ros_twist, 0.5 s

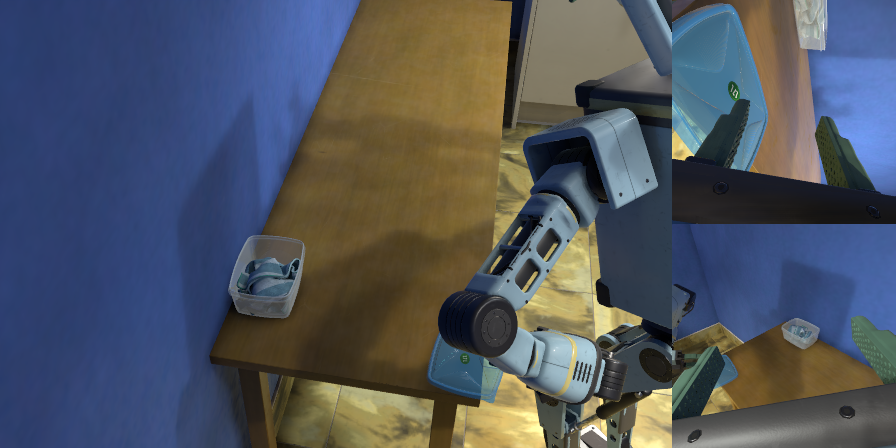R 466 -55 551, -6 98 -17, 98 9 18, 110. L 45 408 83, 90 36 -26, 35 -21 91, 58. Camera -564 1150 1219, 63 -40 -66, -54 -84 -2

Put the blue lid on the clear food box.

right_twist: {linear: {x: 0.000, y: 0.000, z: 0.000}, angular: {x: 0.00, y: 0.00, z: 0.00}}
right_gripper: {position: 0.110}
left_twist: {linear: {x: -0.076, y: -0.043, z: -0.031}, angular: {x: -0.34, y: -0.59, z: 0.00}}
left_gripper: {position: 0.049}
